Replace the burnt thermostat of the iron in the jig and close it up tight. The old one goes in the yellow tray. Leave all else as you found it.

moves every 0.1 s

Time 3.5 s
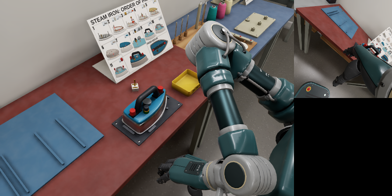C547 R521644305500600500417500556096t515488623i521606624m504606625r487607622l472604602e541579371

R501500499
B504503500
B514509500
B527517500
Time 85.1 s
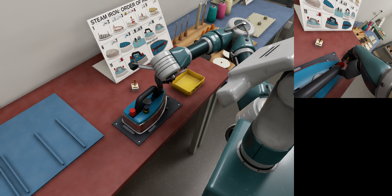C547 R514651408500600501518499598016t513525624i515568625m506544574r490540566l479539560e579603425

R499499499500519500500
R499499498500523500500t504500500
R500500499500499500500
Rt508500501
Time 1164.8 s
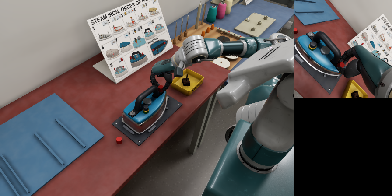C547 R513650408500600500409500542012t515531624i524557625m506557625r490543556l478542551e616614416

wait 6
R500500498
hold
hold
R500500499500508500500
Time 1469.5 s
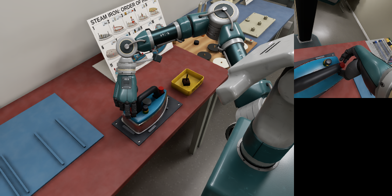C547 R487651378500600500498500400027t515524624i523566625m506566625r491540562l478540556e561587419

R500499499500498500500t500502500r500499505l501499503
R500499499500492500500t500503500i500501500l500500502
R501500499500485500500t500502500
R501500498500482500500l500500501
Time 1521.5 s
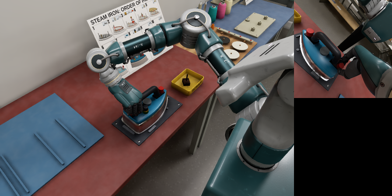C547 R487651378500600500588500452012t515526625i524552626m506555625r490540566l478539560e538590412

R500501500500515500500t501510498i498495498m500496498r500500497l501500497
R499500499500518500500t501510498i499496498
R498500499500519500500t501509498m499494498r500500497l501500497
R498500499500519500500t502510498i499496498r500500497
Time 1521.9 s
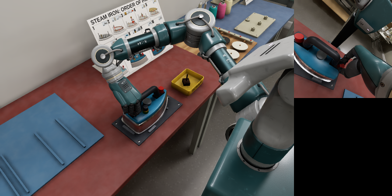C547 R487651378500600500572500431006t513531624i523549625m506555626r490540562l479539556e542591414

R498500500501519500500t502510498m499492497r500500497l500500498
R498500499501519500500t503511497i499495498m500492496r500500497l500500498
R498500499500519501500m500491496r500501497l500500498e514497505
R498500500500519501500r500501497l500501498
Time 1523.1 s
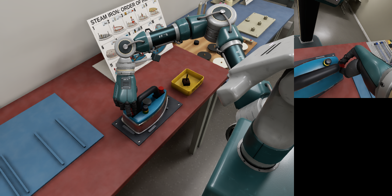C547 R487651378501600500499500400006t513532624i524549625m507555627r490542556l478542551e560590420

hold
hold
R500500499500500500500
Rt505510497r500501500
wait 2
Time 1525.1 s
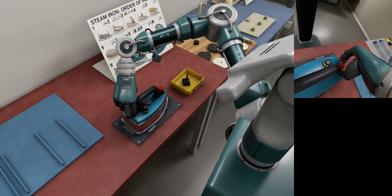C547 R487651378501600500498500400030t514521624i524567625m507566625r490542559l478541553e561590420

Rt501501500i500505499r500500504
R500499499500495500500t501503500i500498500m499500500r500500502l500500502
R500499501500487500500t501504500r500500502l500500502
R500500501500482500500t500504500i500498500r500499504l501499503
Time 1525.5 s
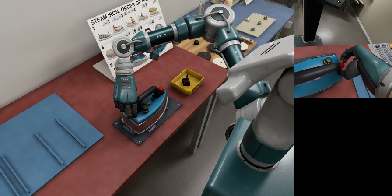C547 R486651378500600500511500401028t515525624i524567625m506567625r490541563l478540558e558590420

R500500500500481500500
R500500499501482500500
R501499499501482500500
R501500499500481500500
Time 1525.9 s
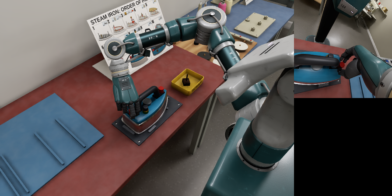C547 R487651379500600500538500407025t515527624i524567625m506567625r490540566l479539560e552591418

R501500499500481500500
R500499499500482500500
R500499499500482500500
R501500499500482500500
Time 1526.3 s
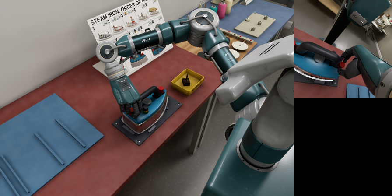C547 R487651379500600500562500421025t515527624i524567625m506567625r490540566l479539560e546592416

R501500499501482500500e487498493
R500500499501482500500
R500499499500481500500
R500499499500481500500
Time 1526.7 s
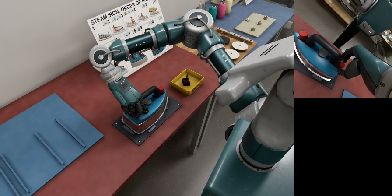C547 R487651379500600500581500442025t515527624i524567625m506567625r490540566l479539560e541591414

R500500499501482500500
R501500498500488500500
R501500499500495500500
hold
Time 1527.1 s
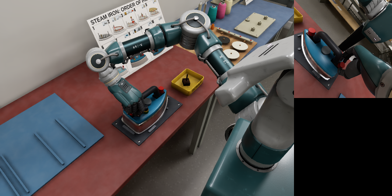C547 R487651379499600500589500454025t515527624i524567625m506567625r490540566l479539560e538591412

hold
R500499497
hold
R500499497
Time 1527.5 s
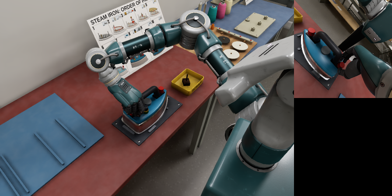C547 R487651379499600500589500454025t515527624i524567625m506567625r490540566l479539560e538591412

hold
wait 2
Rt500504500i500496500m500495500
hold
Ri500496500m500495500
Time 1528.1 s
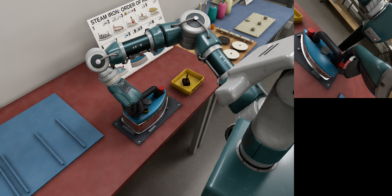C547 R487651379499600500589501454019t515529624i524563625m506563625r490540566l479539560e538591412

Rt500499500i500496500m500495500
Ri500496500m500495500
Ri500496500m500495500
Ri500495500m501500500
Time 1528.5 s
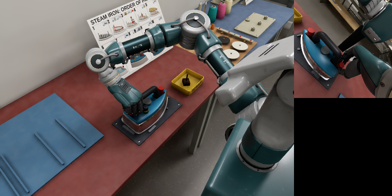C547 R487651379499600500589500454016t515528624i524559625m506558626r490540566l479539560e538591412

Ri500497500
R500500499500503500500t501505499m500497499r500500499l500501499
R501500499500509500500t501508499i499499499m499495499r500500497l501500498
R501500499500513500500t501506499l501500497
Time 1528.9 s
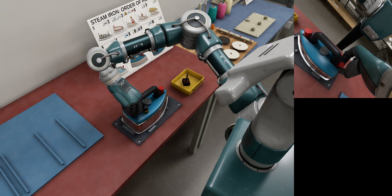C547 R487651379499600500585500447011t515531624i523556625m506557626r490540564l479539558e539592413

R501500499501514500500r500500497
R501500499501514500500t501505499i500499500m500496498r500500497l500500497
R501499499500514500500t501506499i500498500r500500497e508498504
R501499499500515500500t502507498m500495498r500500497l500500498
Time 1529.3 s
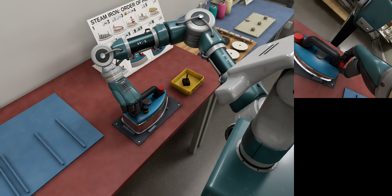C547 R487651379500600500571501430010t514531624i523556625m506557626r490540561l479539555e542591414

R500499498500515500500t502508498i500498499r500501497l500501498
R500500499500514500500t503509498i499497499m500494497l501501498
R500500499500514500500t503510497m500493497r500501498l500501498
R501500499500514500500t502509498m500494497r500501498
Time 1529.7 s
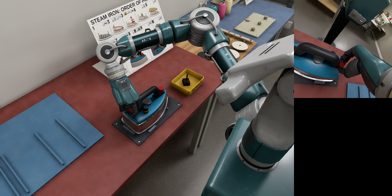C547 R486651379500600500555500416009t515532624i523556625m506557626r490541558l479540553e546591416

R501500499500514500500t502510498m500493497l500501499
R501500499500514500500r500501499l500501499
R501500499500515500500t503510497
R501500499501515500500r499501499l500501499
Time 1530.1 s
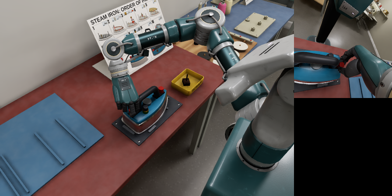C547 R486651379500600500535500406009t514532624i523556625m507557626r490542557l478541551e551591418

R501500499501514500500
R501500499500514500500
R501500499500514500500
R501500498500514500500e513496502
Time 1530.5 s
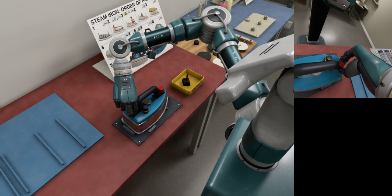C547 R486651379500600500515500401009t515532624i523556625m507557626r489543556l478542551e556591420

R501500498501515500500
R501500498501511500500
R501499499500505500500
hold
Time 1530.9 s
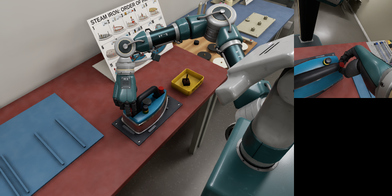C547 R486651379500600500501500400010t515532624i523556625m507557626r489543556l478542551e560590420

hold
Rt502505499i500498499m499496498
Rt500499500i500499500m500499500
Ri500501500m500501500
Rt500498500i500502500m501502500
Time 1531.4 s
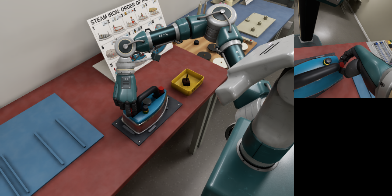C547 R486651379500600500501500400012t514530624i524556625m506557626r489543556l478542551e560590420

Rt500498500i500503500m500503500
R500500498t500498500i500503500m500503500
Rt501495500i500508500m500509499r500500503l501498502
Rt501497500m500507499r500499504l500499503
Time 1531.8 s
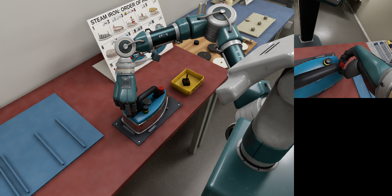C547 R486651378500600500502500400019t514527624i523561625m507562626r490542557l478541551e560590420

Rt501500500i500506500r501497504l501498506
Rt500501500r500499505l500499504
R500500499500496500500r500499505l500500502
R500500499500489500500r500500504l500500502
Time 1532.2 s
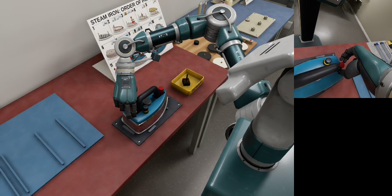C547 R486651378500600500504500400025t515527624i524567625m507567625r490540563l478540557e559590420

R500499499500484500500
R501499498501482500500
R501500498501482500500r500500501l500500501
R500500499500482500500
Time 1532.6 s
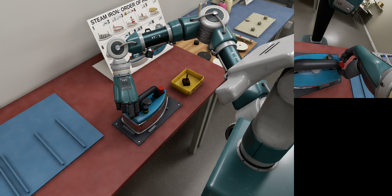C547 R486651378500600501529501404025t515527624i524567625m507567625r490540566l478539558e553591419

R501500499500482500500l501500501
R501500499500482500500
R501499499500482500500
R501499499500482500500
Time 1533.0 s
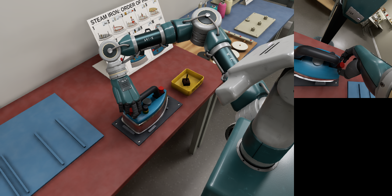C547 R487651379499600500554500416025t515527624i524567625m507567625r490540566l479539559e547592417

R501500498501483500500
R500500498501483500500
R500499499500482500500e487498493
R501499499500482499500
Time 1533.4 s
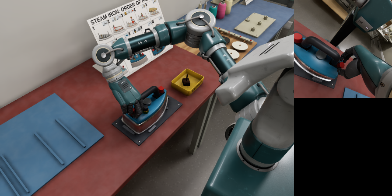C547 R487651379499600500574500433025t515527624i524567625m507567625r490540566l479539559e542591414

R501499499501482500500
R501500499501482500500
R501500498500486500500
hold
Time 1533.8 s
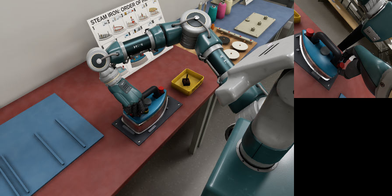C547 R487651379499600500589500454025t515527624i524567625m507567625r490540566l479539559e538591412

hold
hold
Rt500504500i500496500m500495500
hold
